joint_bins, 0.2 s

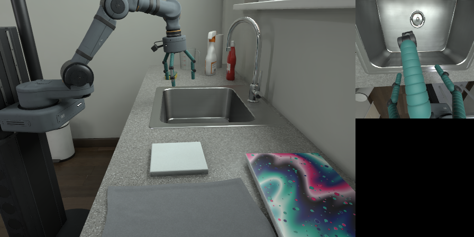R joints -11 -25 29 75 -27 85 -40, 563 273 1002, 8 2 -100, 78 -62 5, 128. Torso joints 706. Base. Camera 713 -845 1300, -13 91 -39, 99 13 -2

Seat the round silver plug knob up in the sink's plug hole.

128 126 124 133 129 126 131 255 128 128 128 128
